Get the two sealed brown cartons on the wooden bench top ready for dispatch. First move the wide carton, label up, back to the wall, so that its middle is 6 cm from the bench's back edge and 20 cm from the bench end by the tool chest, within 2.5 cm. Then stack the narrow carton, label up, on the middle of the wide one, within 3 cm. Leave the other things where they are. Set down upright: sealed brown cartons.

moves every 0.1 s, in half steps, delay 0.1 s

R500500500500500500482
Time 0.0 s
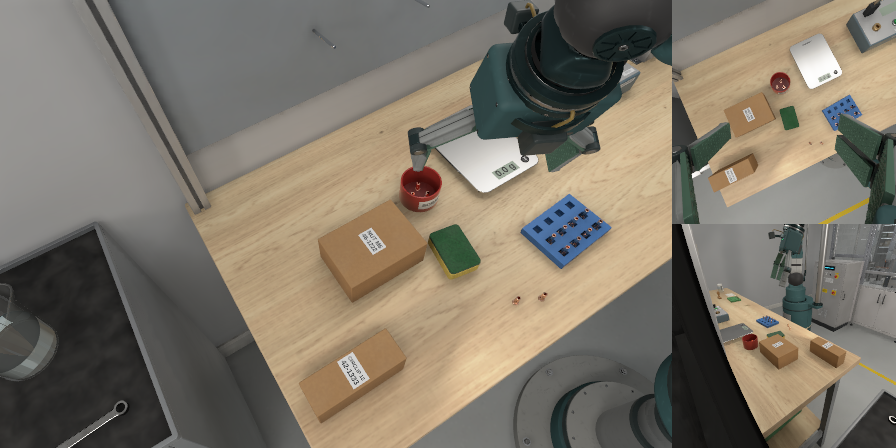C558 R541615344496594533600501508164e694493295

R498506501499508503500
R497512502495518508500
R495516503490536514500
R496518505484558519500
R491524505480576524500
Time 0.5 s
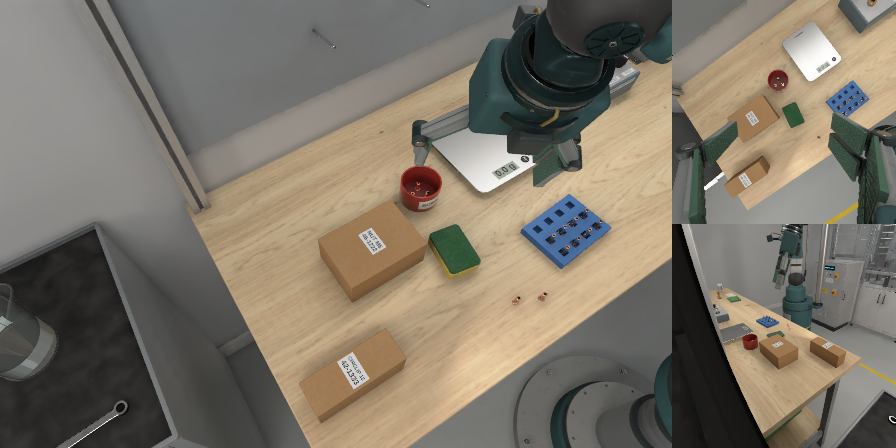C558 R540618344496596529599509486146e692493295

R490530506476590529500
R490536506475596527500
R490538506473596524500
R488540507470596521500
R489542509469596519500
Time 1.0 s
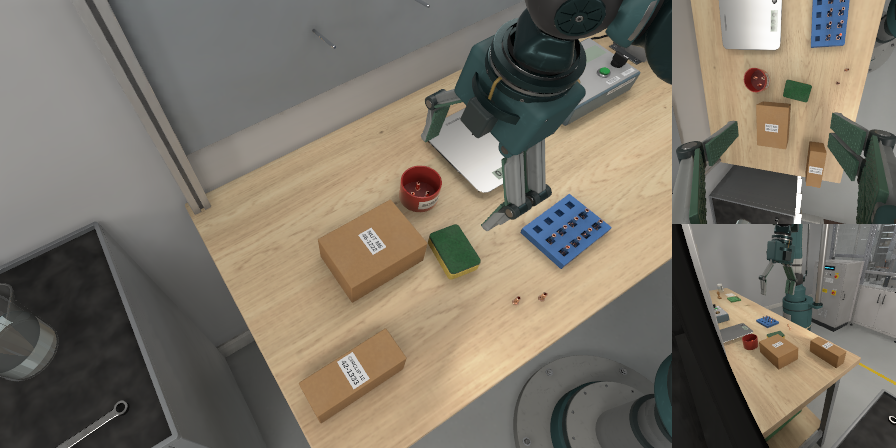C558 R537627346490599512546515412146e688493296

R485544509468596517500
R486546508466596514500
R486546511466598509500
R486544511464598506500
R483544511461594505500
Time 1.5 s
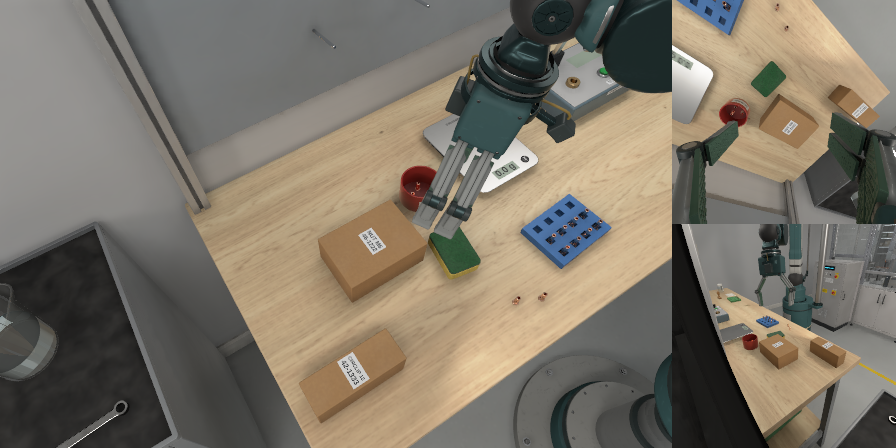C558 R533640348480598495453485413146e680493300

R484544512460594504500
R482542513459594502500
R482540513457592498500
R481542514453592496500
R480542513452590494500
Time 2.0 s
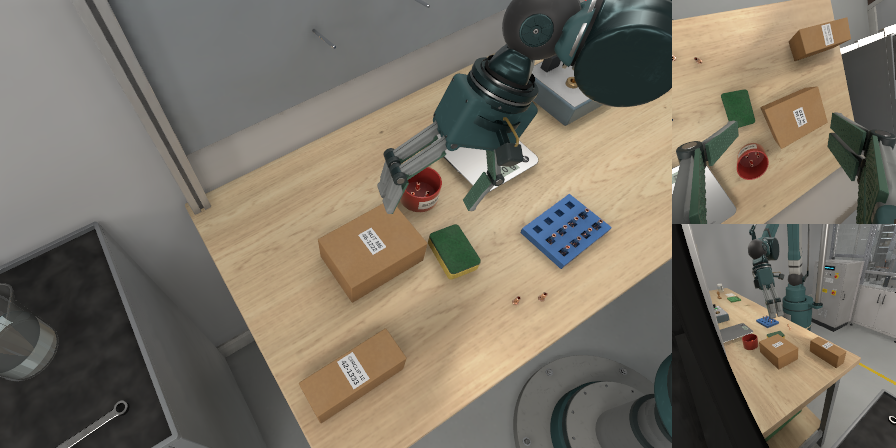C558 R528652352466592480407465496146e671495306

R481540514451584493500
R481534514451580493500
R481532514454568493500
R483532511458554497500
R484528512468540498500
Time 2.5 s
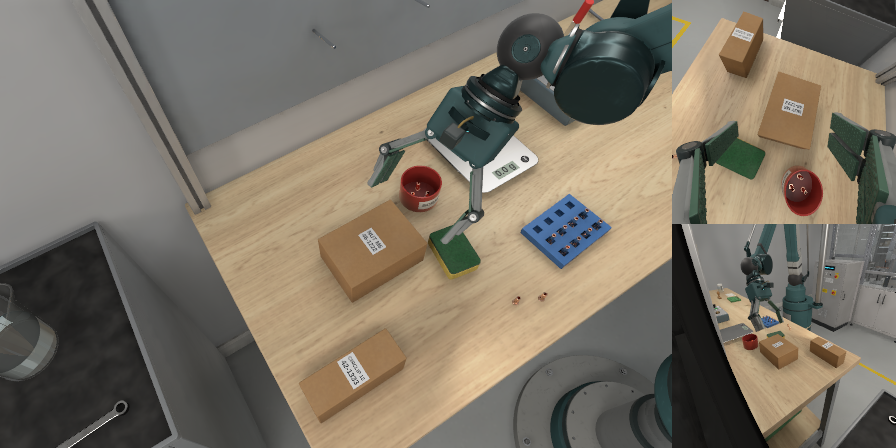C558 R522663356452582470433488573146e659498316

R489518509477526500500
R491514508487514501500
R493514507495504503500
R492510503
R497504502
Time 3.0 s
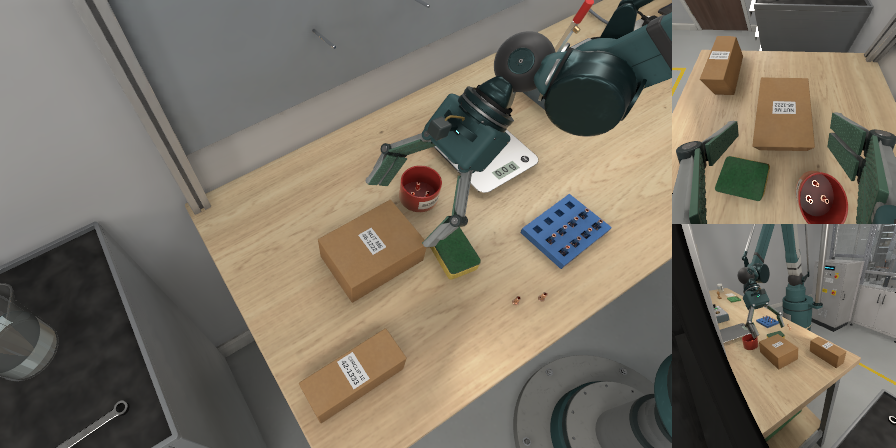C558 R519668358445576466448500585146e652502323

hold
hold
R498514497
R495530496
R490546495
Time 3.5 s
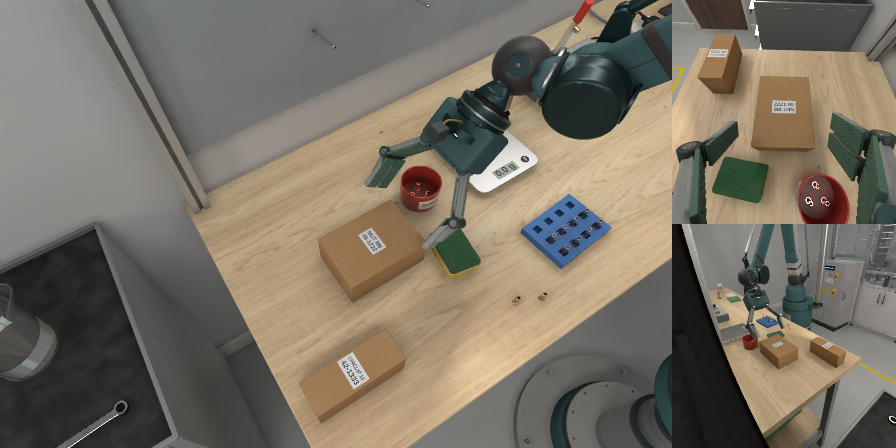C558 R519670357445577466448500585146e650502324

R490554492
R484556489
R483550487
R484540489
R486526492
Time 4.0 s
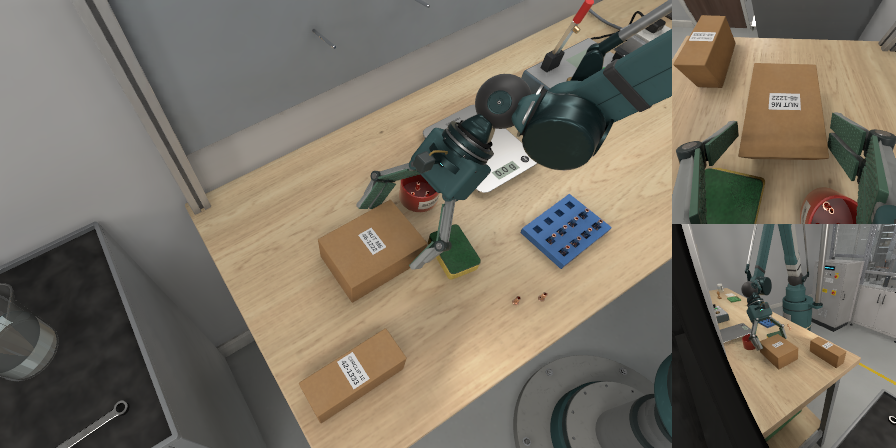C558 R515685355445576466448500585146e638508330

R491512494
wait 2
R500500500500500500460
R500500500500500500460
R500500500500500500460
hold
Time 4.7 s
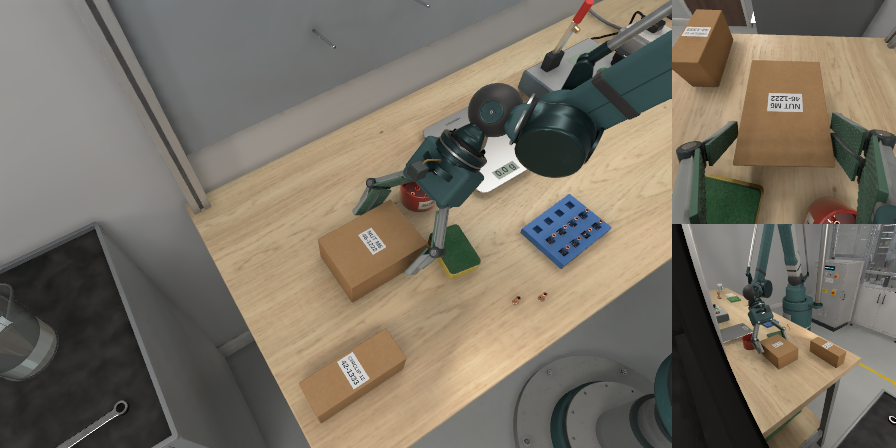C558 R513687354445577466447500585146e634510331

hold
R500500500500500500466
hold
hold
R500498500
R498484501
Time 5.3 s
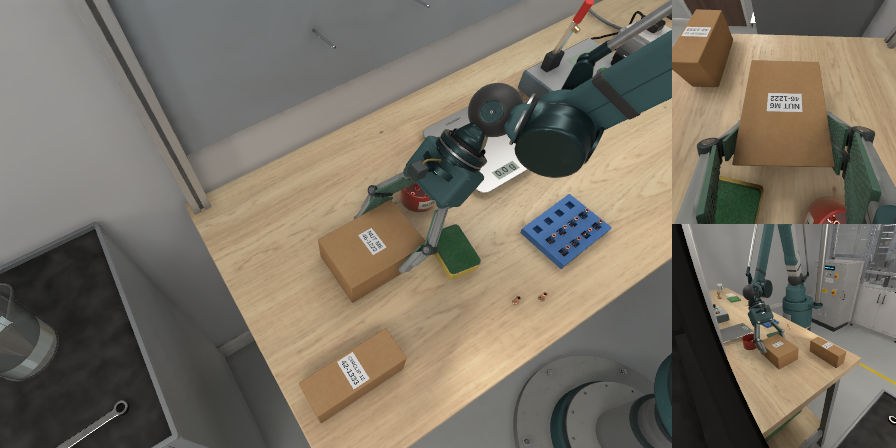C558 R513687354445577466447500585120e634510331

R496468505
R489462509
R484462517
R490476511
R498490504
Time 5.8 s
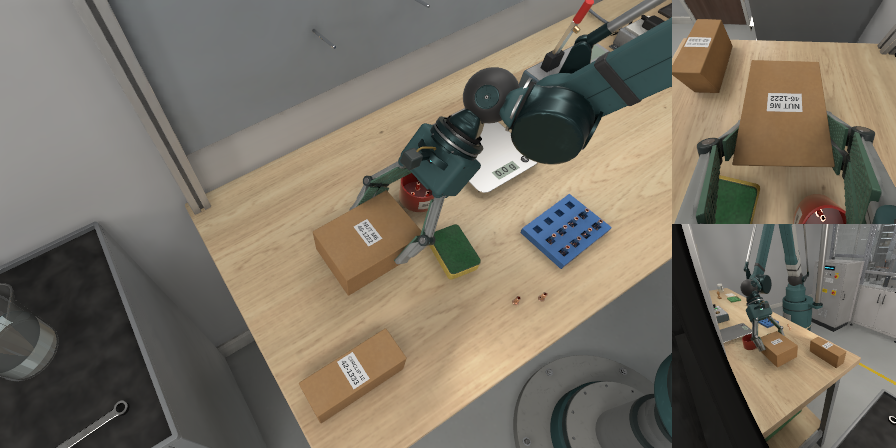C558 R511680356447578467447500585120e638508329

hold
hold
R490496511
R476498522
R459500537497500502500
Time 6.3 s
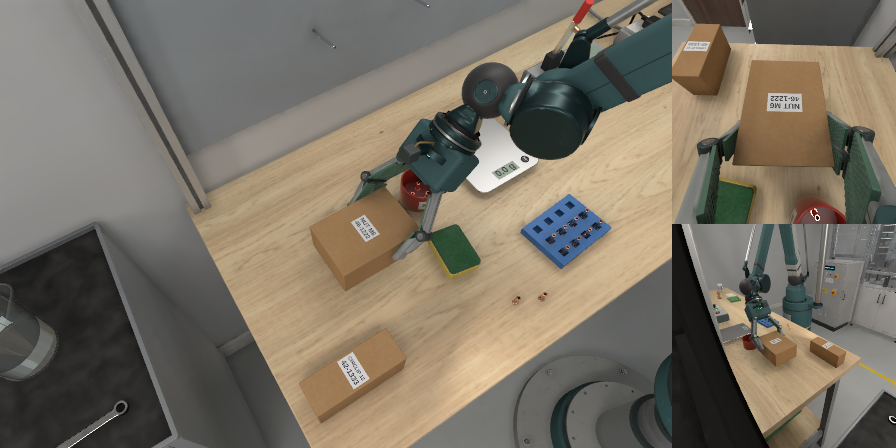C558 R509680357446577467448499585120e638508329

R447498547
R436500556
R430500562
R428500566
R428500566
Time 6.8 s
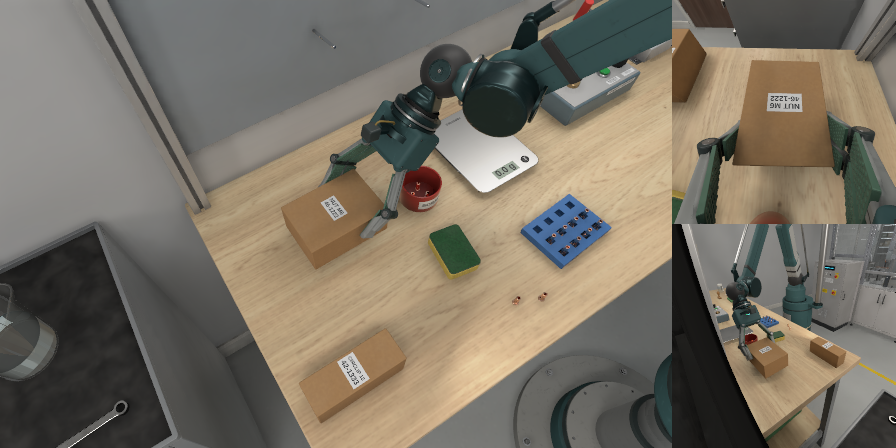C558 R494681370447577465447501585120e627516337

R428500566
R428500563
R436504556
R445510548
R467518530
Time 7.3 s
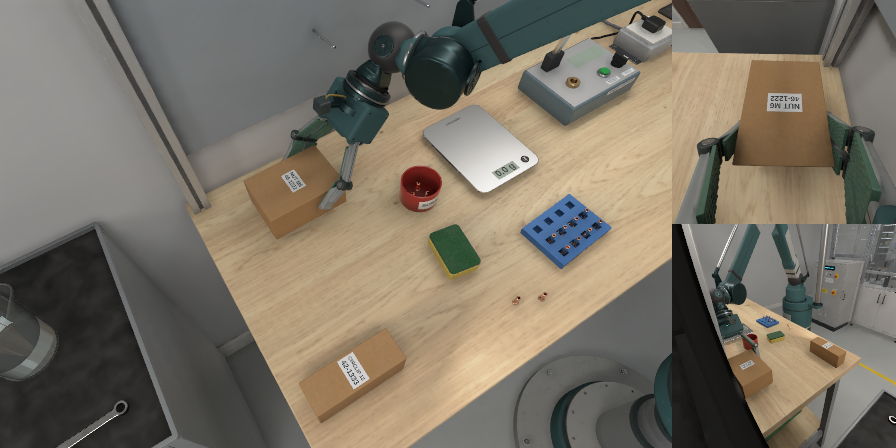C558 R474682388447577465447502585120e615527347

R485528514502502503515
R498518504
hold
hold
hold
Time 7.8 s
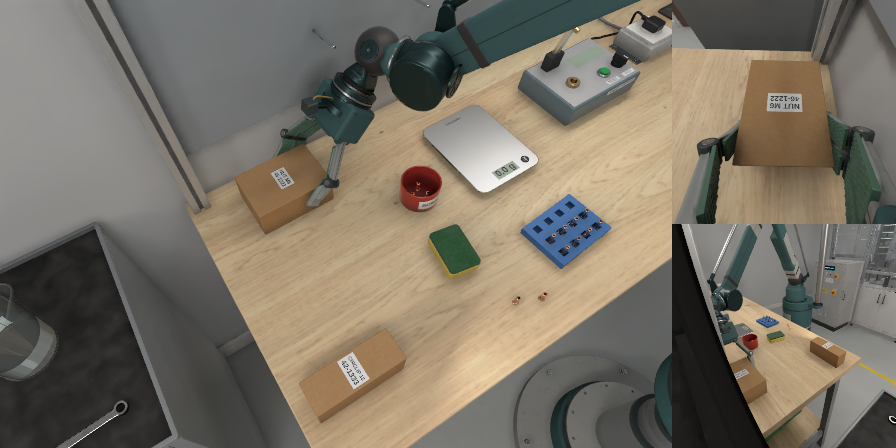C558 R469687392446577466447500585122e611532350

R500500500
hold
hold
R503492501502504503500
R507484503506508506500
R511474503511512510500
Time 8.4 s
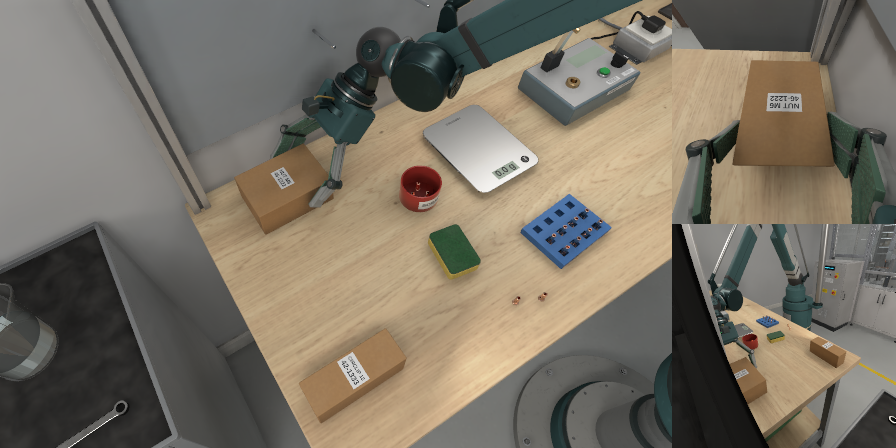C558 R469687392444576467449499586135e611531350

R510470505516518514500
R515464505518520515500
R516464499518520515460
R524464474516518514460
R534470444510514513460
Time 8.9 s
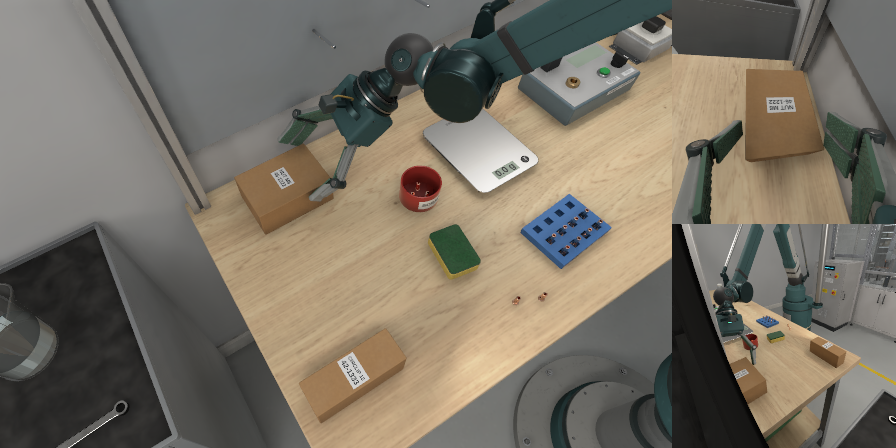C558 R472678393432572487463482591135e621521341

R538476420505508509500
R537486411503504505500
R532494407500502504500
R525504414
R503534440498500501460
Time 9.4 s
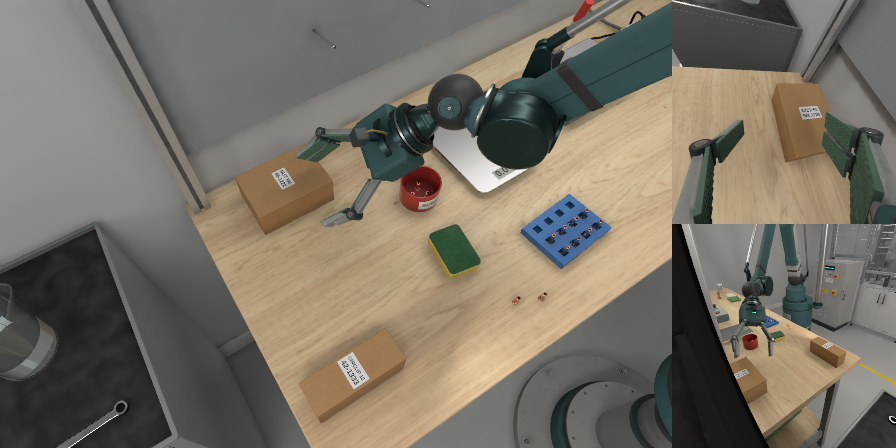C558 R482673372425566498474473593123e631511327

R481560469498500501460
R466566498497498499460
R467550516499498498460
R468530529498498497460
R475510532498498497461
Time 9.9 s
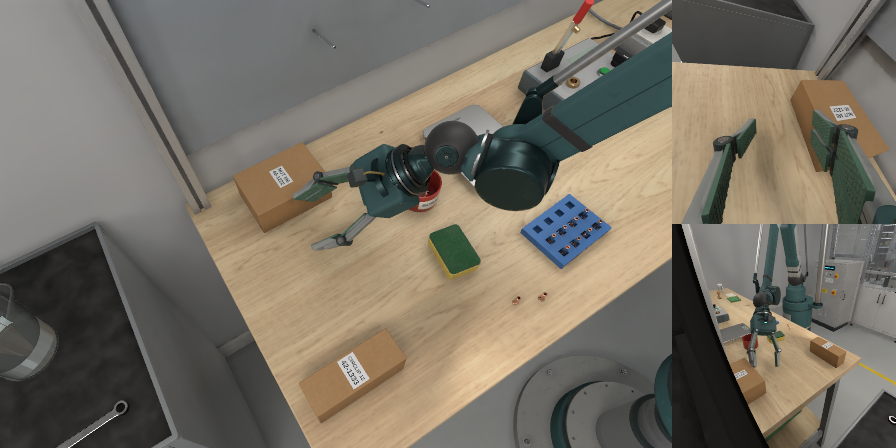C558 R478685365424565499475472593089e620517328

R479502534
R479500534
R481502533
R485502528
R490500518
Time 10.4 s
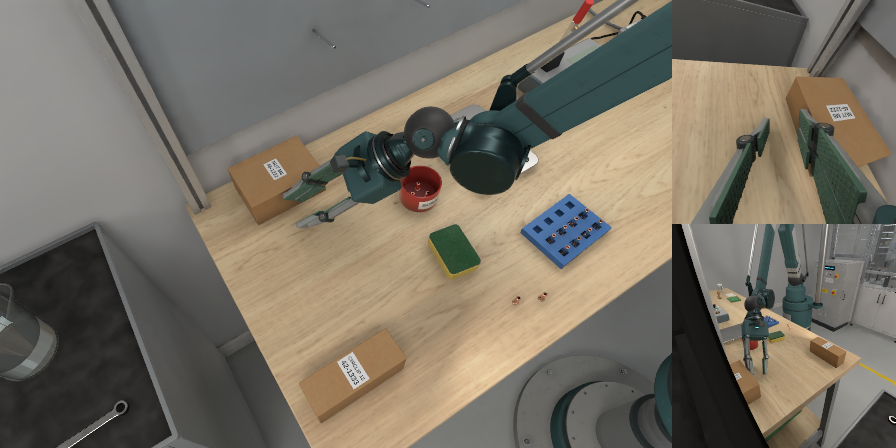C558 R472687374425566497474474593050e616521333

hold
hold
hold
R507490489
R515480474500500500540
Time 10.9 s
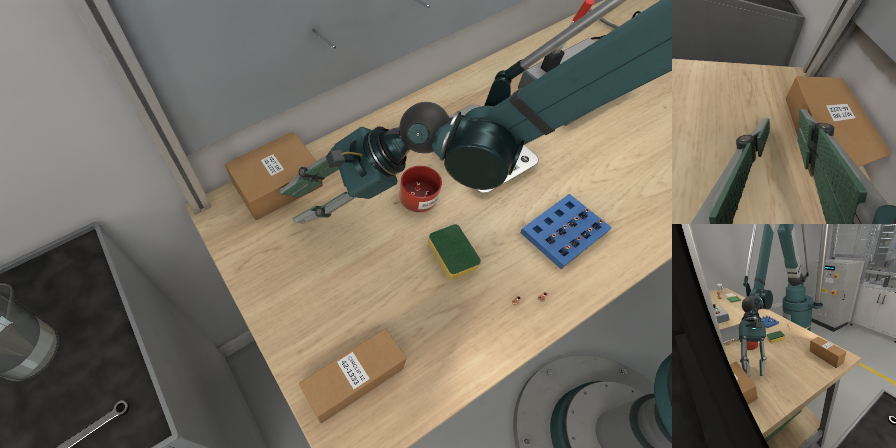C558 R471686376425566497474474593050e616521334

R524468455500500500540
R525464442498498497540
R528462424497494492540
R524468413496492490540
R521474405495492489523
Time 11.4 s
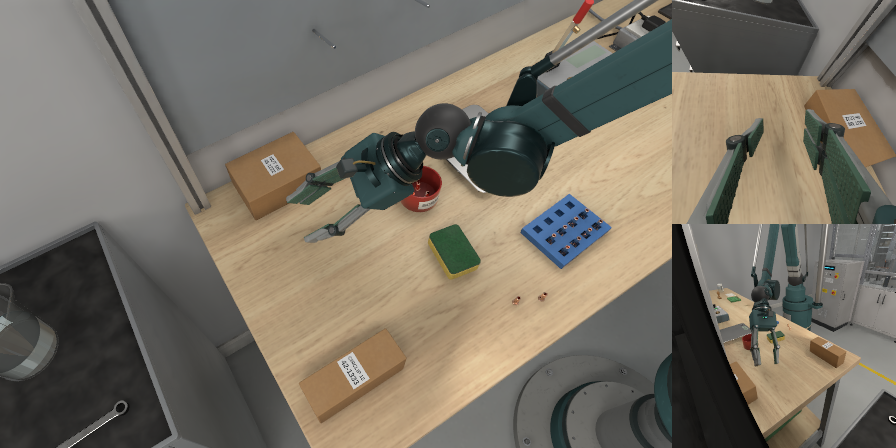C558 R477677360428569495470476592081e625513325

R521476405494490487500
R521476405494490487500
R521476405493490485500
R520476403493488485500
R518476404494488487500
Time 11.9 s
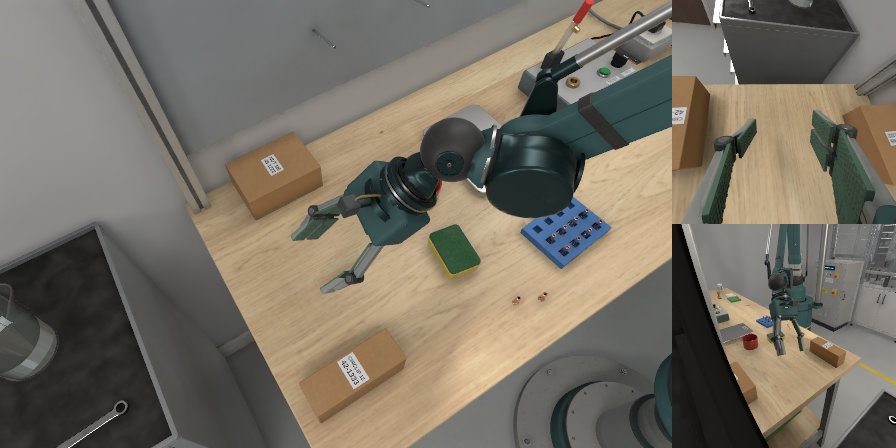C558 R483671336437577488462483591093e636506313

R521480405494490487500
R521484405492490486500
R522492402492490486500
R522498402493490488500
R521504409494490490500
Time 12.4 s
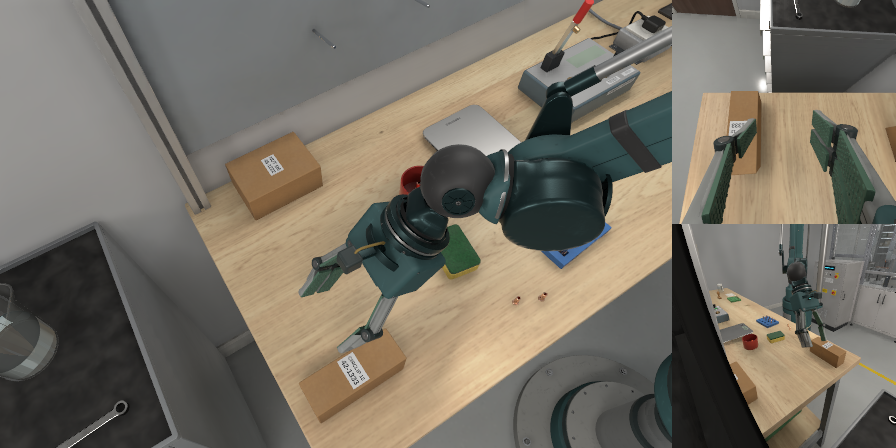C558 R489666306450584479452493588093e643502304

R520508422494492490500
R514508439495494491500
R513506459
R506504480496496498500
hold
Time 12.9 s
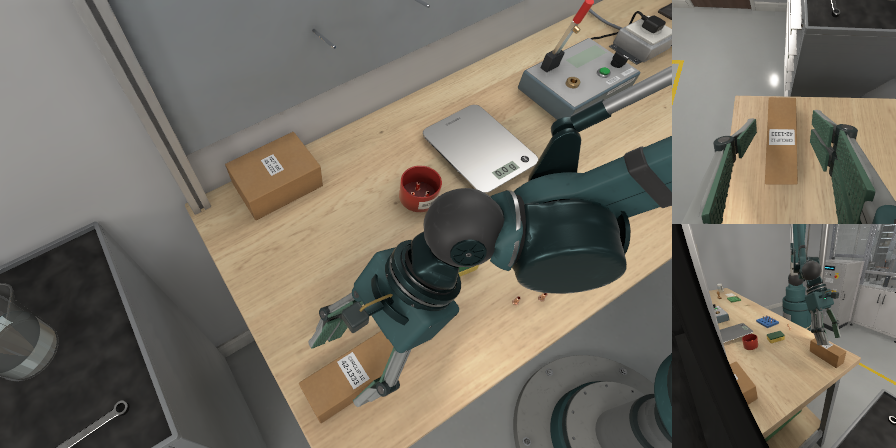C558 R494667289457587475448498585093e644501299

hold
hold
R496514498
R492528495
R487544494
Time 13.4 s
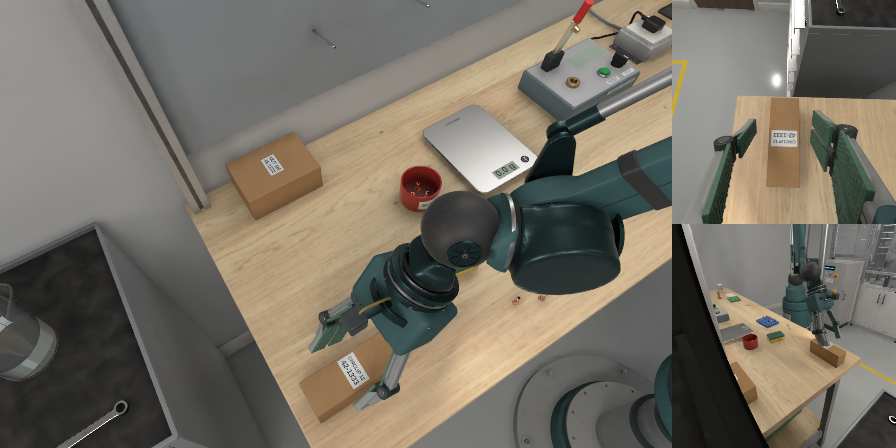C558 R494670288457587474447500585093e643502299

R486552492
R482554490
R482550490
R483540492
R489528493
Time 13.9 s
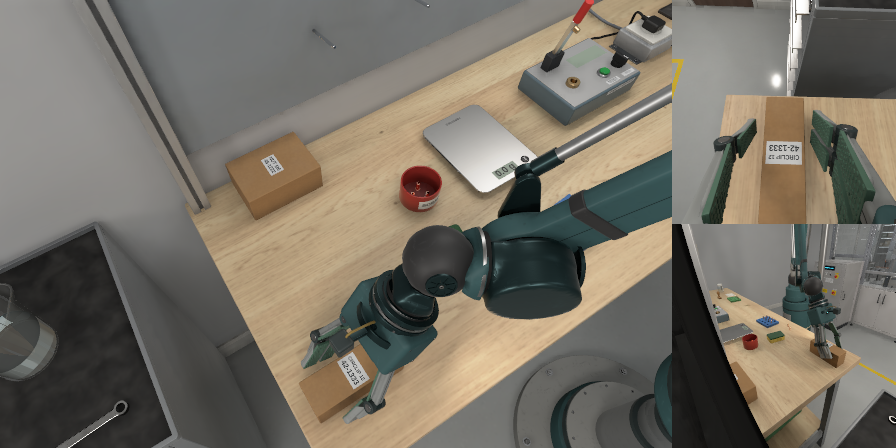C558 R489684286457586474447500585093e629508299

R495514496
hold
hold
R500500500500502500460
R500500500500502500460
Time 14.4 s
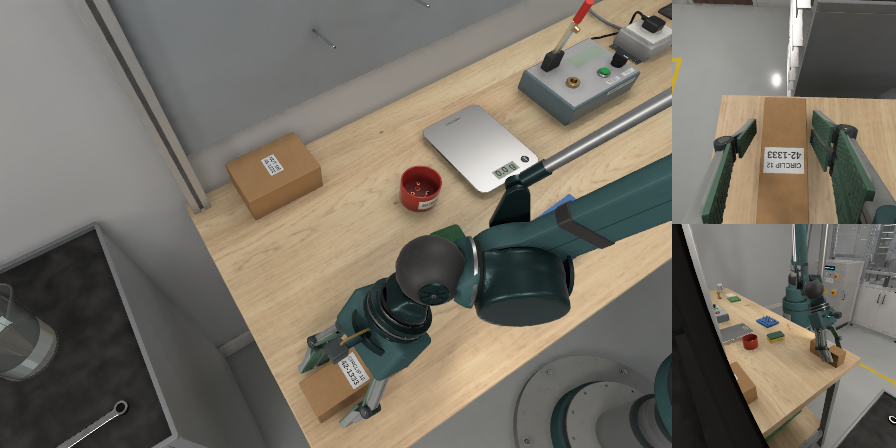C558 R488686285457587474447500585093e625510299

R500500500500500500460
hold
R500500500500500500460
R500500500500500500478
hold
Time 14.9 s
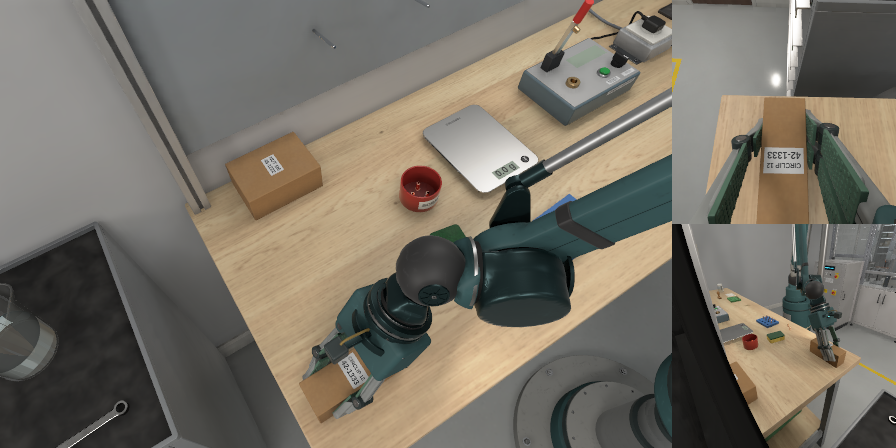C558 R488686285457587474448500585059e625510299

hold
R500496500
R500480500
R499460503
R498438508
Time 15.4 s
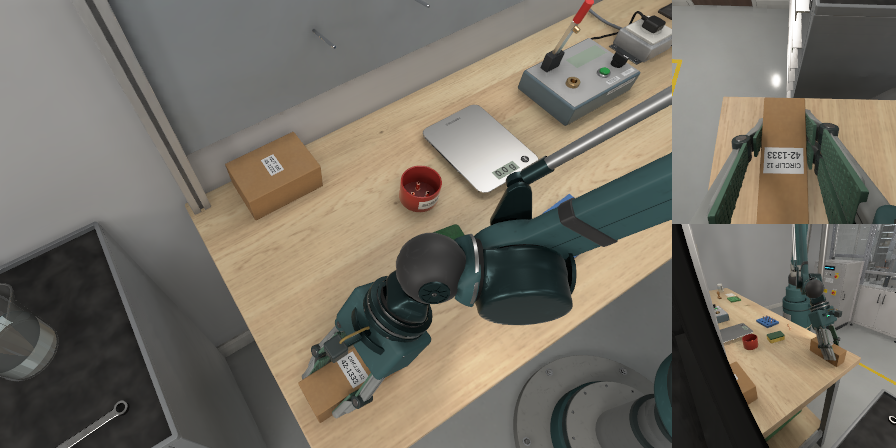C558 R488685285457586474448500585059e626509299

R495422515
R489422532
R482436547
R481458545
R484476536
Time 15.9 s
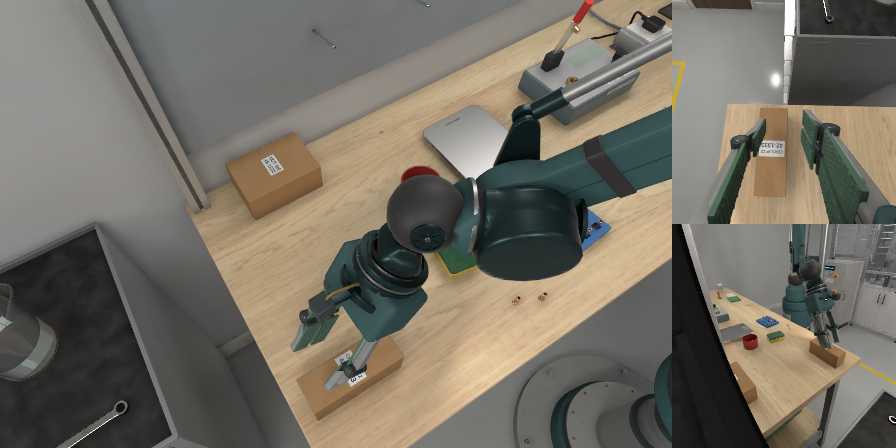C558 R485665293459587474447500585061e638504300

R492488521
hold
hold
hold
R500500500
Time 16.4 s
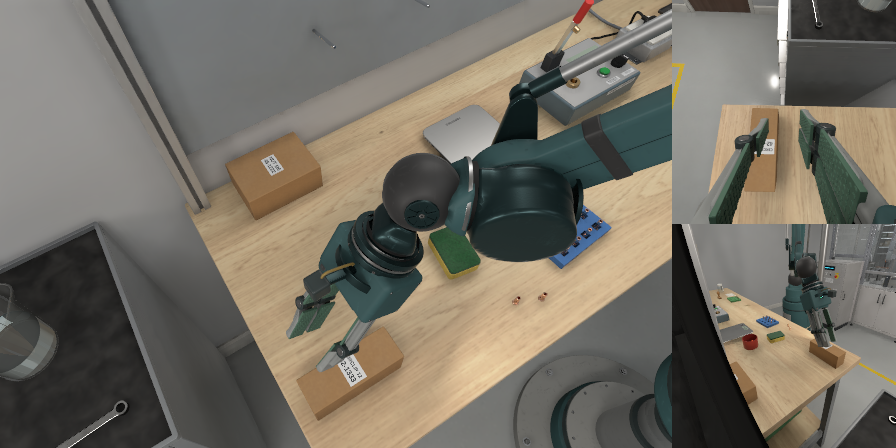C558 R483662297457587474448500585045e640503301

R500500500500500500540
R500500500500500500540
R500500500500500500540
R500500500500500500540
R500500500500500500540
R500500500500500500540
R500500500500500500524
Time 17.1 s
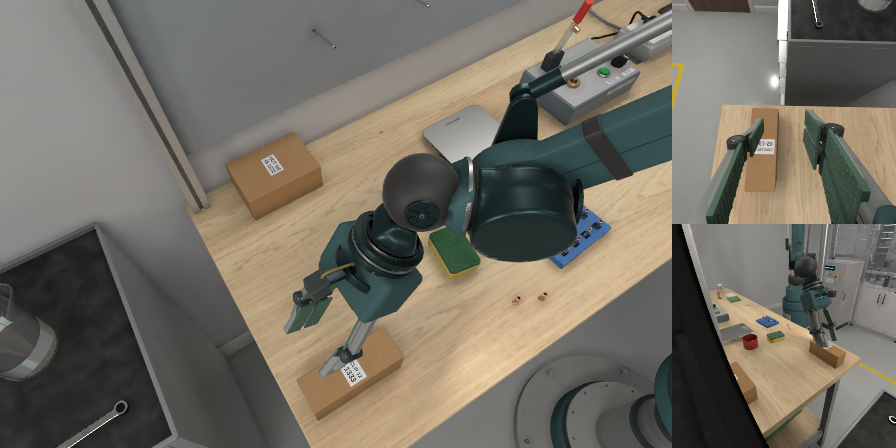C558 R483662297457587474448500585080e640503301

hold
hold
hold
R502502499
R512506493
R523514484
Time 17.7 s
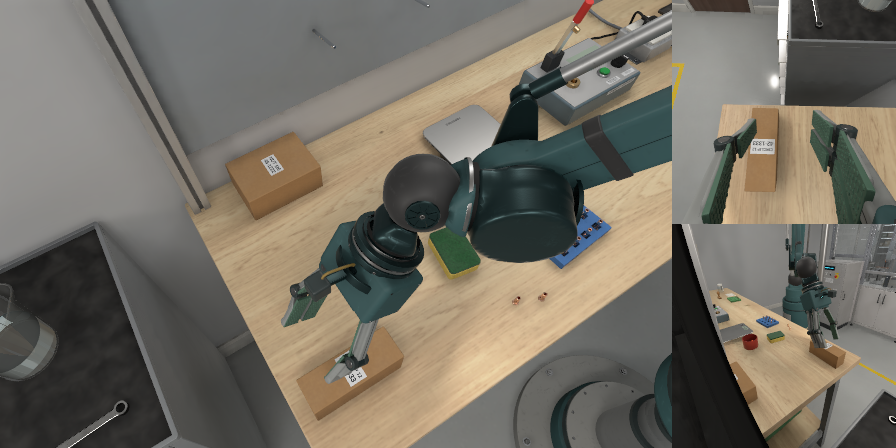C558 R484663297457587474448500585093e640503301

R534524472
R538534467
R524552471499502498500
R501566478
R483566484
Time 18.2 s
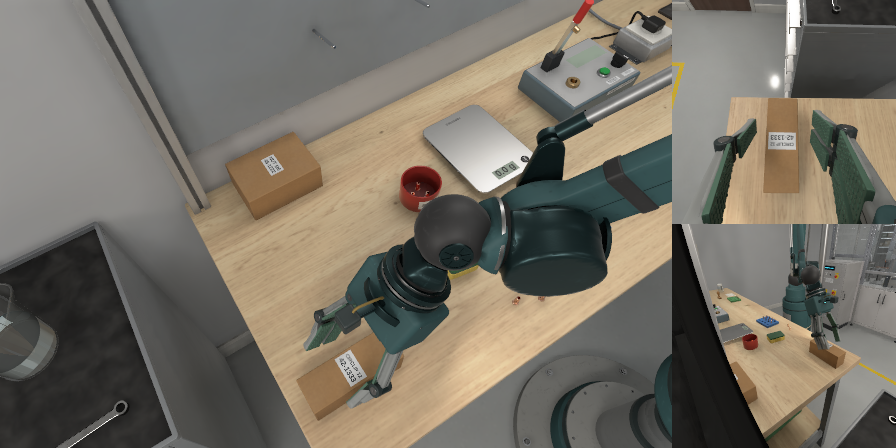C558 R491673289456586474449500586093e639503299

R481556488501498497500
R482544490
R488532491
R493516497
hold
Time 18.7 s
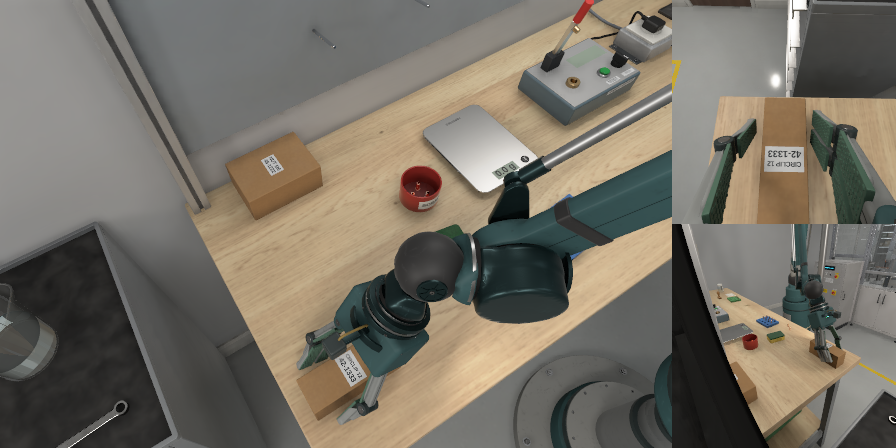C558 R487686286457586474448500586093e625510299

hold
R500500500500500500460
R500500500500500500460
R500500500500500500460
hold
R500500500500500500462
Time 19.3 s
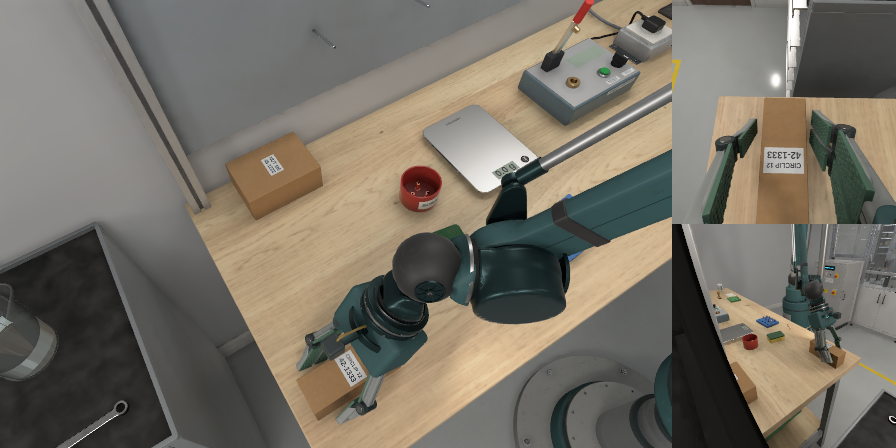C558 R487686286457587474448500586083e624510299

hold
R500496500
R500480500
R501460502
R498438508
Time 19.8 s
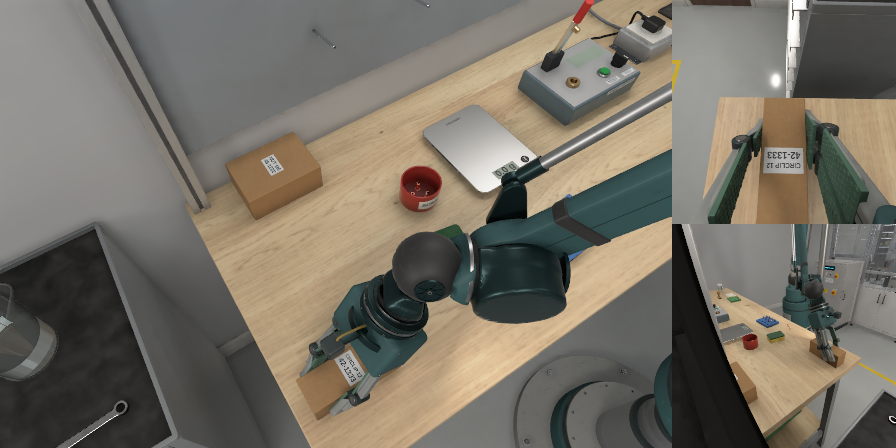C558 R487685286457586474448500586059e626509299

R494422518
R489422532
R483434545
R482454544
R487472536
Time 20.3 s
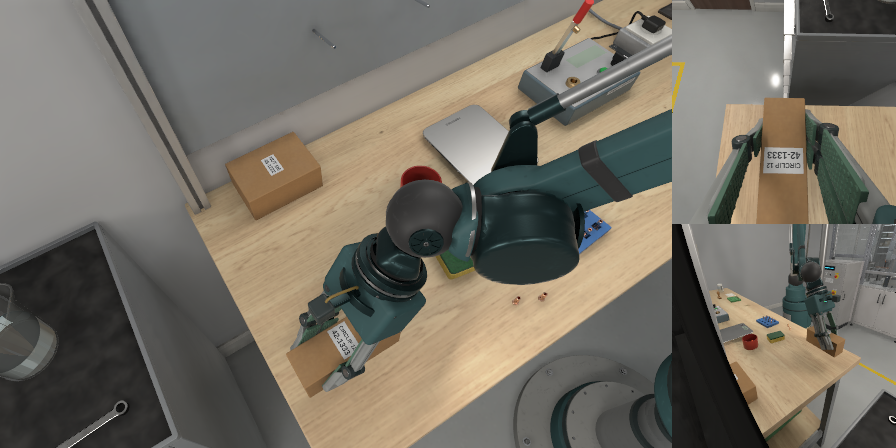C558 R484666293458587474448500585058e638504300

R493488519
R499496506
R500498500
hold
R499498503
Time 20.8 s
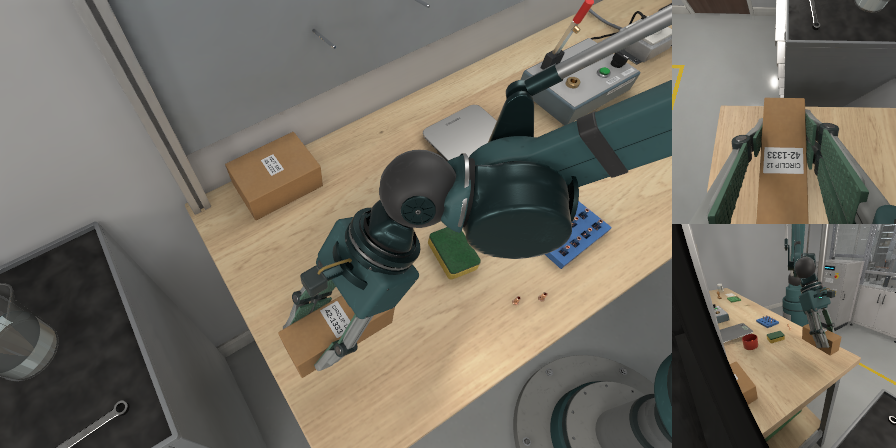C558 R482662298457586474448500586058e639503302

R494498518
R489498535
R481500557
R472500573
R466498589
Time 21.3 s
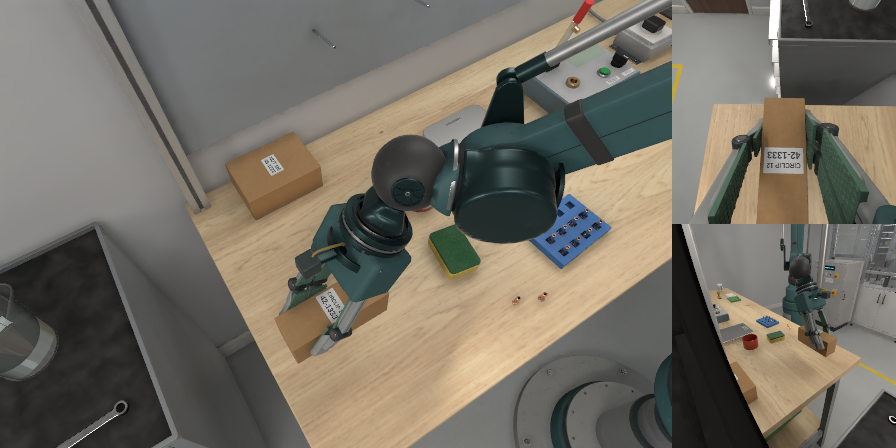C558 R480663305457586474448500585058e636505304

R466498596
R465500599
R464500598
R466500596
R466500596
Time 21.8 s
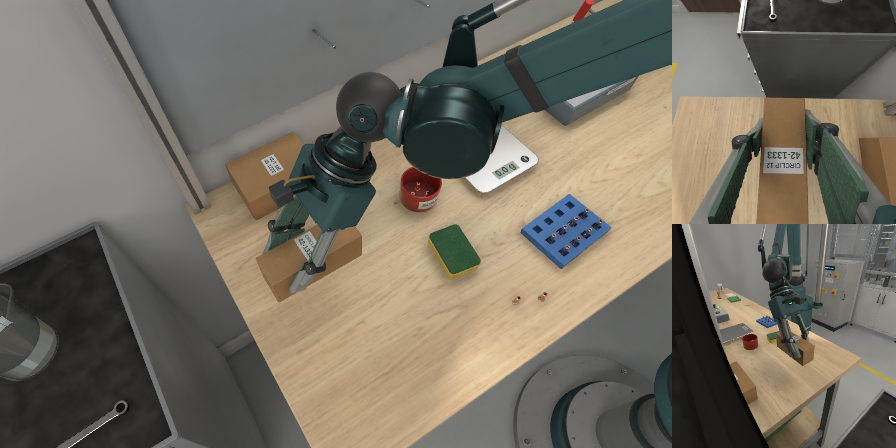C558 R470663332458586473447501585058e627510315

R464500598
R464500598
R464498598
R466498596
R466500596503500501500
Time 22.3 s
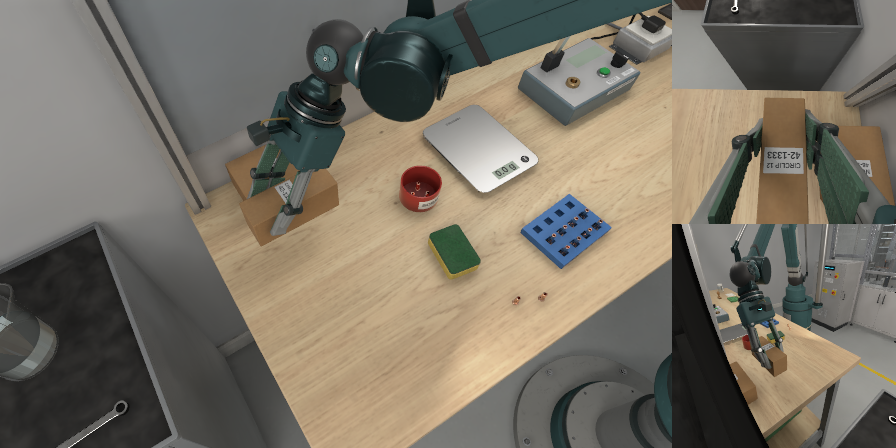C558 R460663359458586473447501585058e617518327

R466500596
R466504589503502501500
R470510577
R481520549
R491528524503502501515
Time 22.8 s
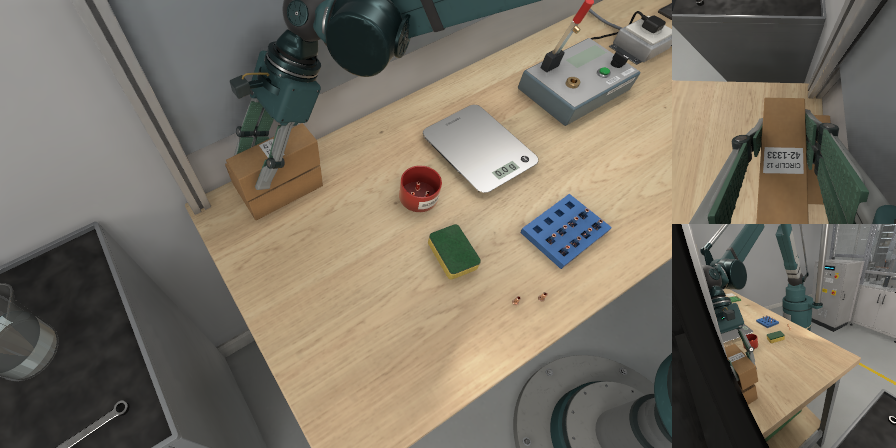C558 R450665384458587473447501585058e608529339

R499518506503502501509
R500504500
hold
hold
hold
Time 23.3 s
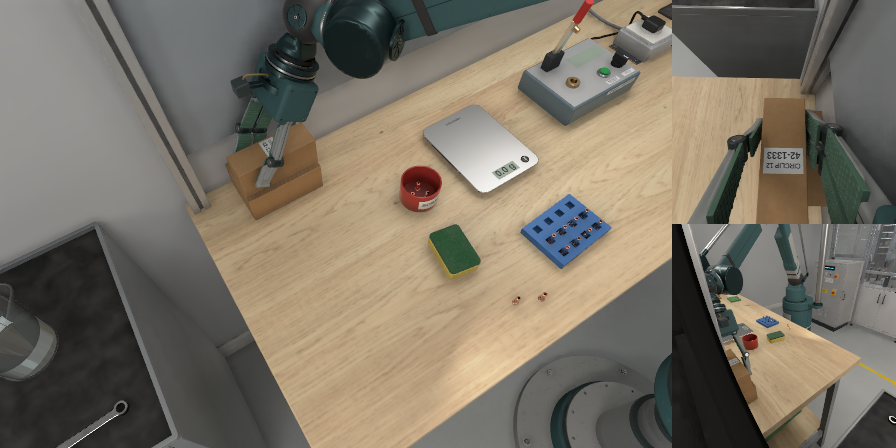C558 R449669388458587474448500585068e606531341

hold
hold
R500486500
R500468500
R500448500
